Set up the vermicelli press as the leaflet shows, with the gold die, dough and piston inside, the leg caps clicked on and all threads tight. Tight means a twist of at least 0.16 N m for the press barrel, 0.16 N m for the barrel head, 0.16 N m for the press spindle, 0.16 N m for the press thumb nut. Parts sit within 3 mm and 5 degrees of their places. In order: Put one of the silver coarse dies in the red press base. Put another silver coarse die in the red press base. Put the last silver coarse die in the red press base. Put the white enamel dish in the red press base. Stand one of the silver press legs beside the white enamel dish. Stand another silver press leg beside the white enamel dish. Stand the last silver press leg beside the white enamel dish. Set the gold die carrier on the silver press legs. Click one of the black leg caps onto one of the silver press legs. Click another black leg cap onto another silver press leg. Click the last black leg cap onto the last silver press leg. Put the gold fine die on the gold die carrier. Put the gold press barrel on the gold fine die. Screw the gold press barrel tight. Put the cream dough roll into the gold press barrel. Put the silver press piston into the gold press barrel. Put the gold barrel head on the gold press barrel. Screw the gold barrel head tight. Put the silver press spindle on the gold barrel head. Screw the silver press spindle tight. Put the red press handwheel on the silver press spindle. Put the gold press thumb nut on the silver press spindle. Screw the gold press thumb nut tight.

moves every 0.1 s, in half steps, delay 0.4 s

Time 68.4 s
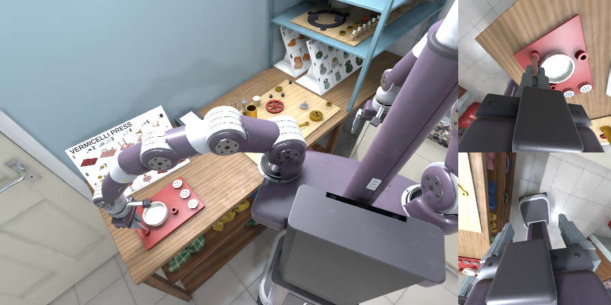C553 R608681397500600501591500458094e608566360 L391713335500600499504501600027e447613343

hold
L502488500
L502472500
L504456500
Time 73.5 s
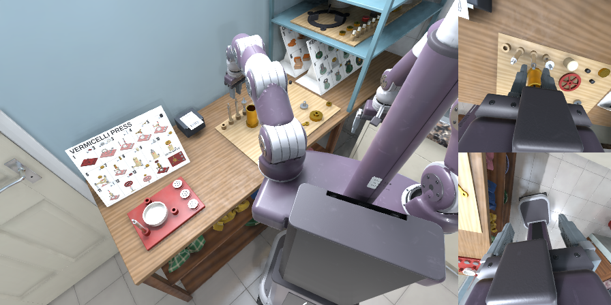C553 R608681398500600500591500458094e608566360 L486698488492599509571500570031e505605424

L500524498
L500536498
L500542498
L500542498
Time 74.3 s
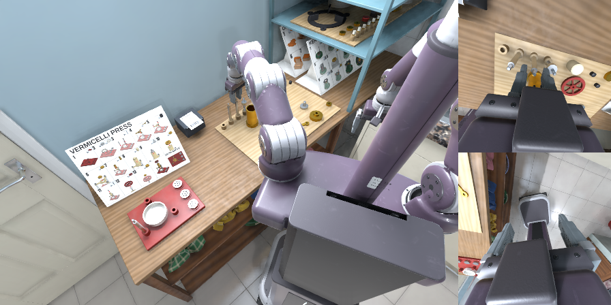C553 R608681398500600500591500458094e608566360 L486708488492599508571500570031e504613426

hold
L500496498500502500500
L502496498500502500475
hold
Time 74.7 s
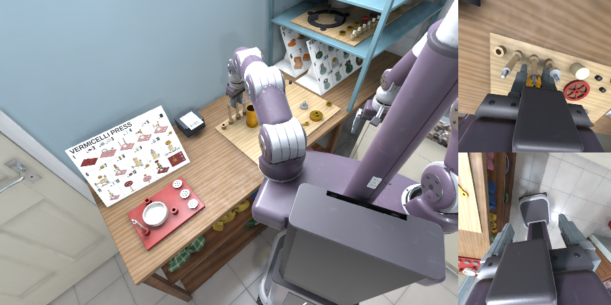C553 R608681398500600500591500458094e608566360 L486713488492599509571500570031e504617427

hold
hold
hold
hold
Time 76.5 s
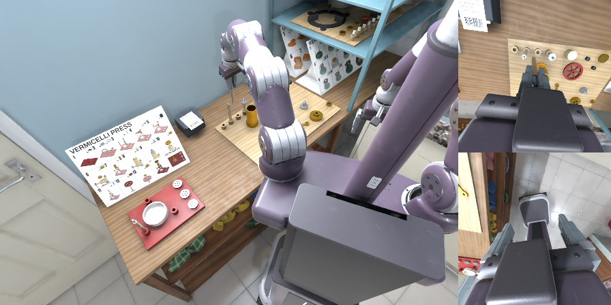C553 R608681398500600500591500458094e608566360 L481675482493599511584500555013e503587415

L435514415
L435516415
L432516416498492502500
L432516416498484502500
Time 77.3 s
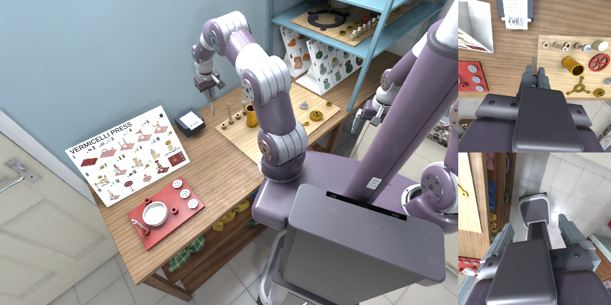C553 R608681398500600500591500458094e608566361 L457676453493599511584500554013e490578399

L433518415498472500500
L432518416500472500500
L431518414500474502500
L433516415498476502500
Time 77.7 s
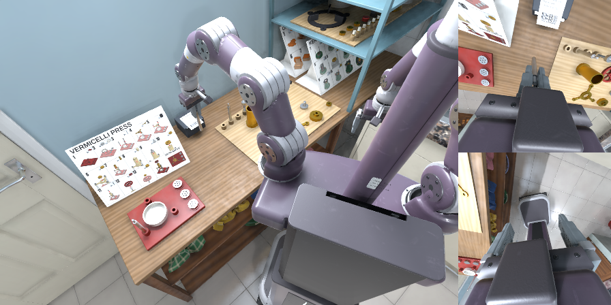C553 R608681398500600500591500458094e608566361 L442681436492599510572499569013e482578391

L433518415498478502500
L432518416500480502500
L432518416500482502500
L431518414500484502500
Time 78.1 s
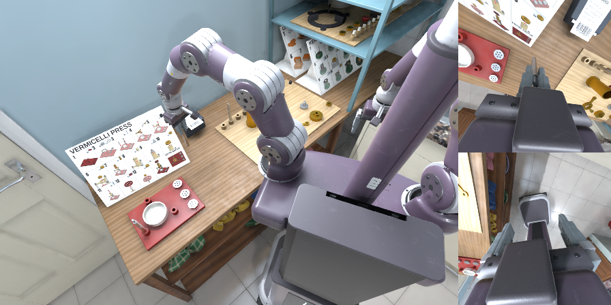C553 R608681398500600500591500458094e608566361 L427685418490599508557499582013e473581384

L432518416500484502500
L432518416500484502500
L432518416498486502500
L434520417498486502500
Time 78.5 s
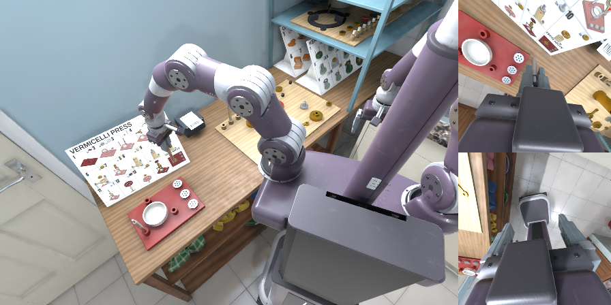C553 R608681398500600500591500458094e608566361 L412690400489599506545499589013e464586375

L436522419500488502500
L441526427500490502500
L457526447500492502500
L477524469
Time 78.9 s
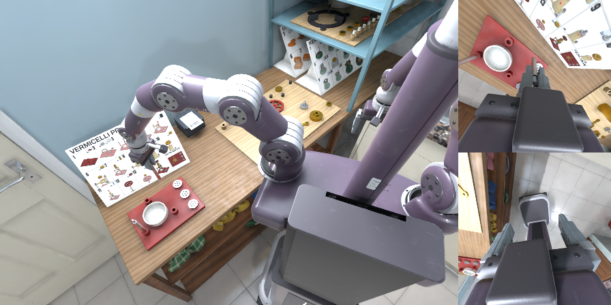C553 R608681398500600500591500458094e608566361 L397695382489599504535500594013e455595366

L491514487
L498502496
hold
hold
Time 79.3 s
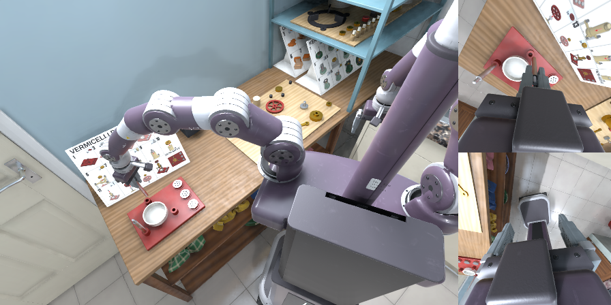C553 R608681397500600501591500458094e608566361 L385701369489599504529499596013e449604360

hold
hold
L502498502
hold
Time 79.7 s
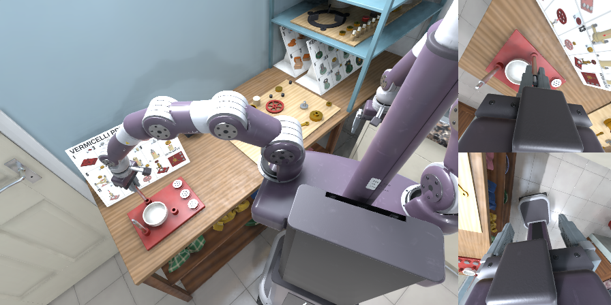C553 R608681398500600501591500458094e608566361 L385702368488599504529500596013e449605360

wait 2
L504498498
L506504499
L506506499
L504506498
L502508498
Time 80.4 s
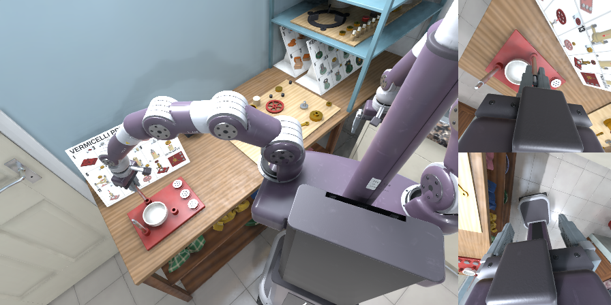C553 R608681398500600501591500458094e608566361 L385702368488599504529500596013e449605360

L502508500
L502506500
L502506500
L504508498
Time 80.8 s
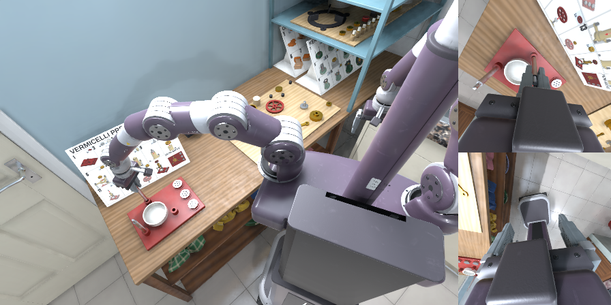C553 R608681398500600501591500458094e608566361 L386704368488599504529500596013e448606360

L504508498
L502508498
L502508500
L502506500
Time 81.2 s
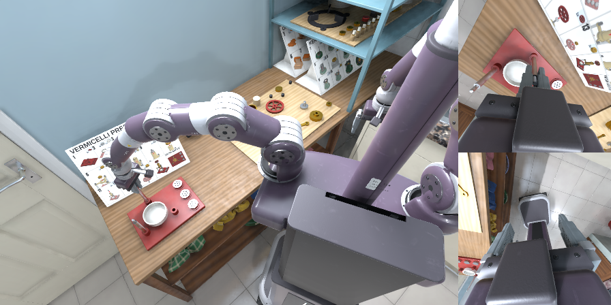C553 R608681398500600501591500458094e608566361 L386706368488599504529500596013e448608360

L502506500
L502506500
L502508500
L502508498
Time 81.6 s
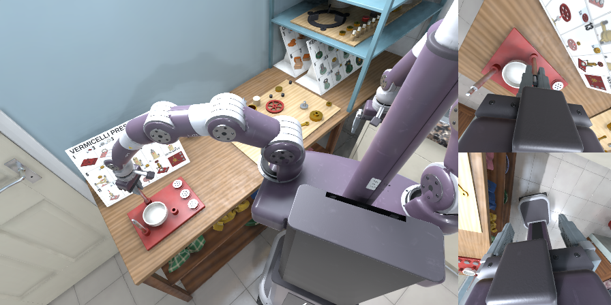C553 R608681398500600501591500458094e608566361 L386709368488599504529500596013e448610360

L502506498
L502504500
hold
hold
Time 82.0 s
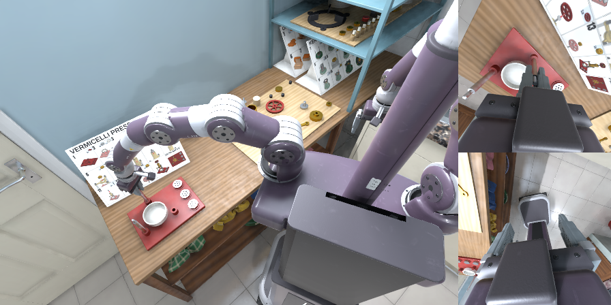C553 R608681398500600501591500458094e608566361 L386711368488599504529500596013e447611360

hold
L500498500
hold
hold
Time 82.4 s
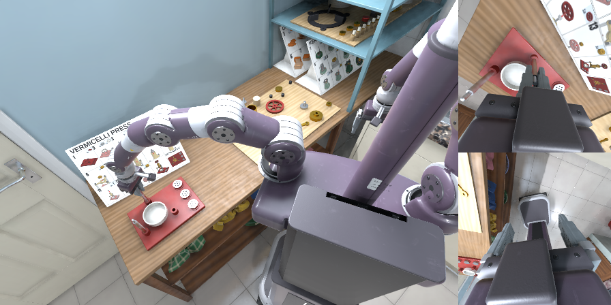C553 R608681398500600501591500458094e608566361 L386712368488599504529500596013e447612360

hold
L502496500500500500500
hold
hold
hold
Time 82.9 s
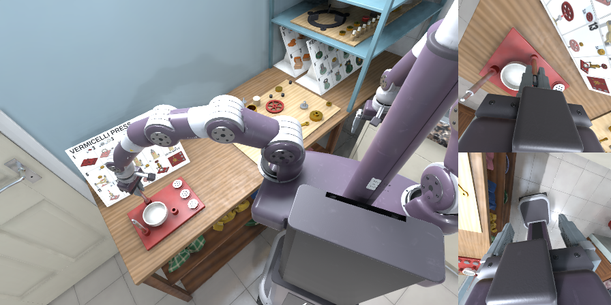C553 R608681398500600501591500458094e608566361 L386712368488599504529500596013e447612360

hold
L504500498500500500514
L504502498500500500512
hold
hold
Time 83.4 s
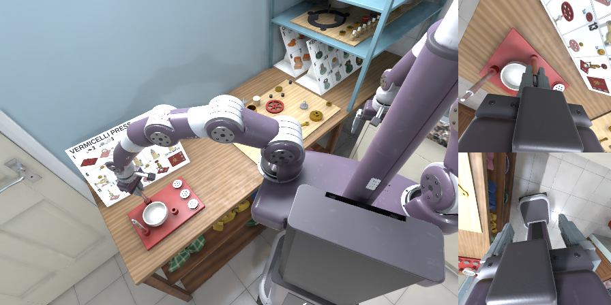C553 R608681398500600501591500458094e608566361 L385712368489599503529500596013e447612360

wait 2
L502488500
L502472500
L502458500
L504450498
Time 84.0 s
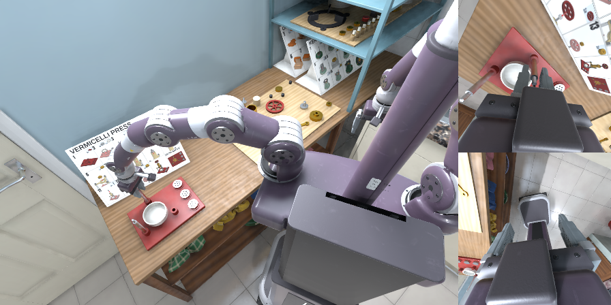C553 R608681398500600500591500458094e608566361 L386712368489599503529500596025e447612360

L506446503
L509446509500502498500
L523456527500506496500
L545466553499510494500
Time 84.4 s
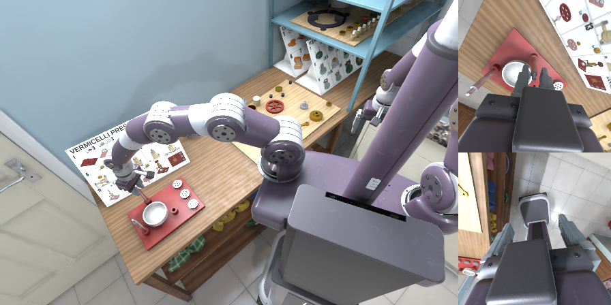C553 R608681398500600500591500458094e608566361 L386704368488599503529500596025e448606360

L561478571497514492504
L568490580497516492500
L572496582497516492500
L572498584497516490500
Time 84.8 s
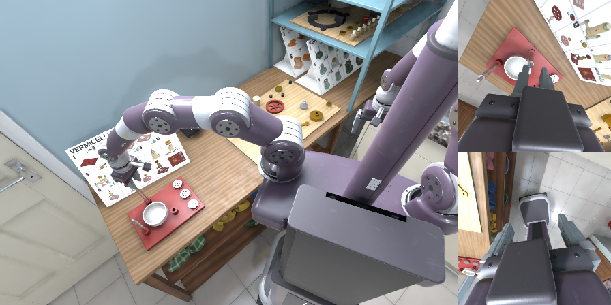C553 R608681397501600501591500458094e608566361 L391695375491600504533500594025e452597364

L572498582497516492500
L570500582499516494500
L572500584499516494500
L572498584500516496503
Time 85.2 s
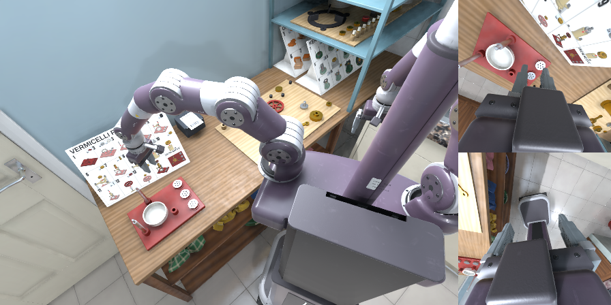C553 R608681398501600500591500458094e608566361 L406694392497600501544500590029e458592374

L570498584500518498500
L568500582500518498500
L570500584502516498497
L570498584502516500500
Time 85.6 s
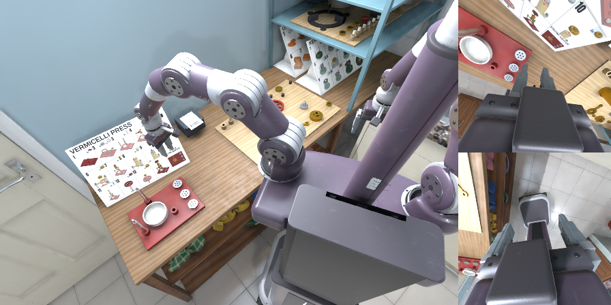C553 R608681398501600500591500458094e608566361 L419694408500600500553500585029e466589385

L570498584502518500500
L570498584502518498500
L568498584502518498500
L568500584500518500500
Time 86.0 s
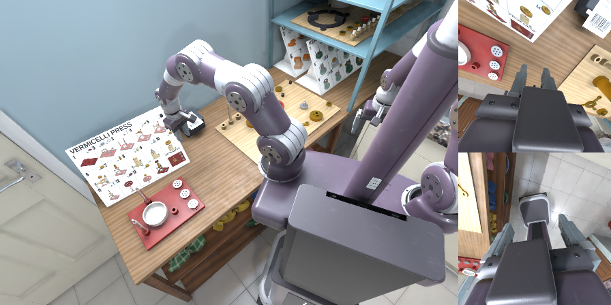C553 R608681398501600500591500458094e608566361 L436694429500600499565500576029e474589395

L568500582500516500500
L570498582502516498505
L568498582502518498500
L568498584502518500500
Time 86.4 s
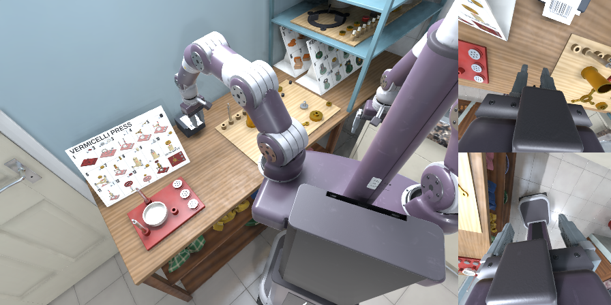C553 R608681398500600500591500458094e608566361 L449694445500600499573500568029e482591405

L568502582502516500500
L566508577502516498500
L554516562502514498500
L534522538502508500503
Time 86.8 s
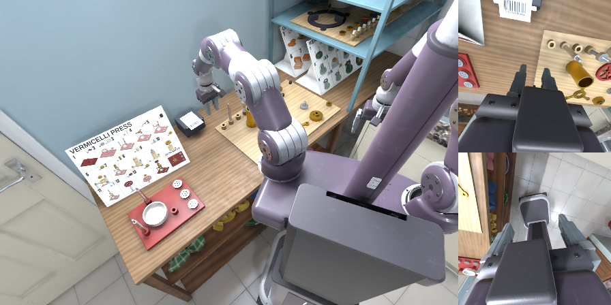C553 R608681398500600500591500458094e608566361 L465694465500600499582500557034e490596415

L518518518
L505508507502500500496
L502500500
hold
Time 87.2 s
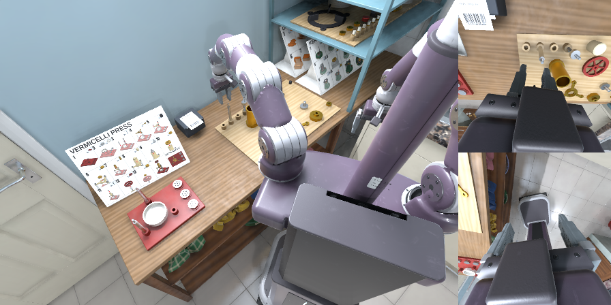C553 R609682398500600500591500458094e608566360 L476696478501600499587500549034e496605422

hold
hold
hold
hold
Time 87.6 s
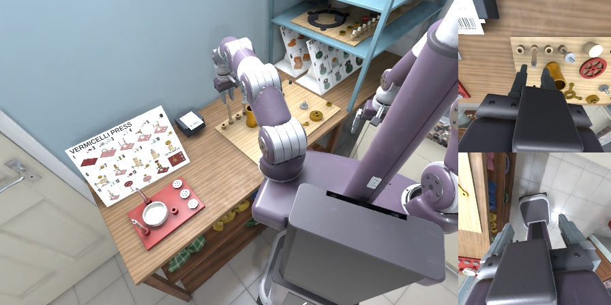C553 R608681398500600500591500458094e608566360 L477698480500600500587500549031e497606423

hold
L501496494
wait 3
L498516496
L498534496
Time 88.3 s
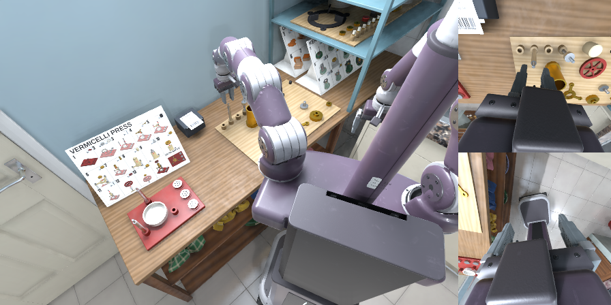C553 R608681398500600500591500458094e608566360 L477698479500600500587500549031e497606423

L498546498502502500500
L500550498
L502544498
L502532498
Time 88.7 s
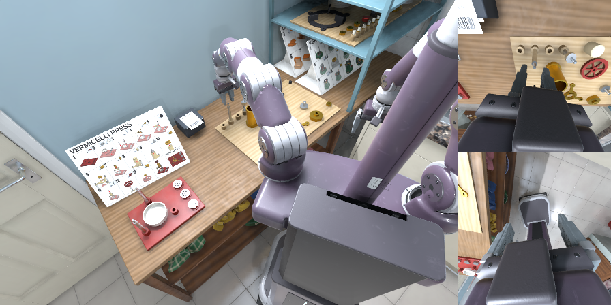C553 R608681398500600500591500458094e608566360 L477702479500600499587500549031e496609423

L500514496
L500502496
hold
L500498498500500500475
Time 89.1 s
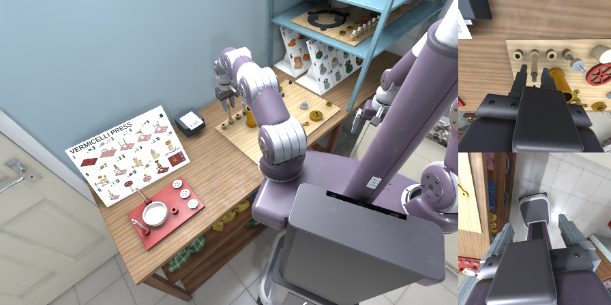C553 R608681398500600500591500458094e608566360 L477712479500600500588500548031e496616425

hold
hold
hold
hold
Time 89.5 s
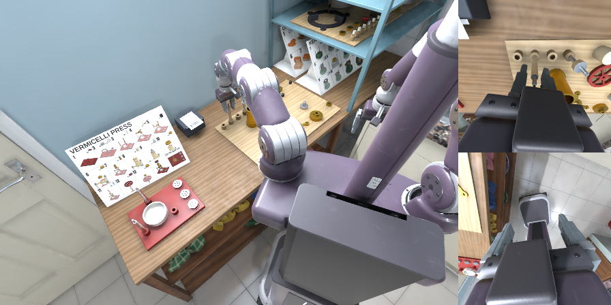C553 R608681398500600500591500458094e608566360 L477713479500600500588500548014e496616425

hold
L502482496
L502464496
L500452498
L499450492500498500500
L491450475500494500500
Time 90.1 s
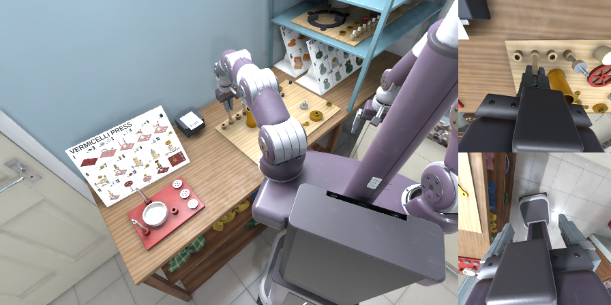C553 R608682398500600500591500458094e608566360 L477712479500600500588500548013e496615425

L479458452500490500500
L467470428500486500500
L459482409498482500500
L456490401498482500500
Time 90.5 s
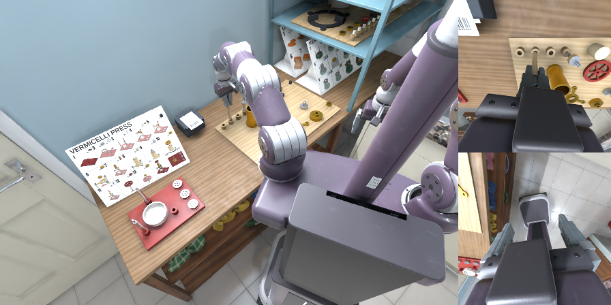C553 R608682398500600500591500458094e608566360 L476702477500600500587500550013e496606422

Re500500500 L456496401500482500500e468456458
L456498401498480500500
L454498401498480500500
L456498401498480500500
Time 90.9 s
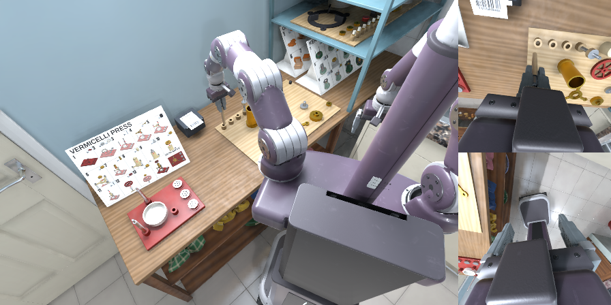C553 R608681398500600500591500458094e608566360 L466698457500600501579499561013e491594413

L456498399498480502500
L454498399498482502500
L454498401500482500500
L454500401500480500500
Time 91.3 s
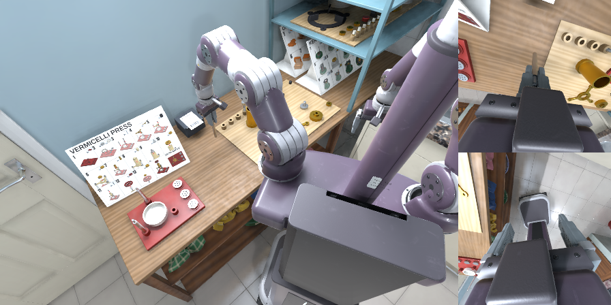C553 R608681398500600500591500458094e608566361 L456698436500600501569499573013e484587403

L454498401498480502500
L454498399498480500500
L454498399498482500500
L454498399498482502500
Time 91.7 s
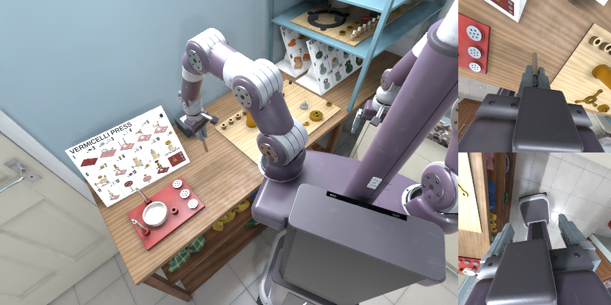C553 R608681398500600500591500458094e608566361 L447698418500600501559499581013e477583391

L454498401498480502500
L454500401498480500500
L456500401498480500500
L456498401498480502500
